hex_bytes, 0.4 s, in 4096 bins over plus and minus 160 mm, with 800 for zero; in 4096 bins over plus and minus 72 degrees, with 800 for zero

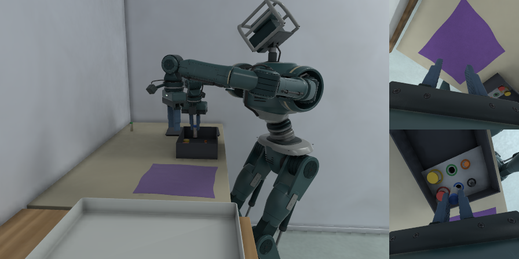R 3 326 1302, 3 99 15, 97 0 -23, 17. L -71 239 980, 0 100 0, -41 0 91, 45. Base. Camera 1284, 0 25 97, 100 0 0

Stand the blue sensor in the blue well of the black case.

73486CA38800800800FFD800800800800800800962800800800
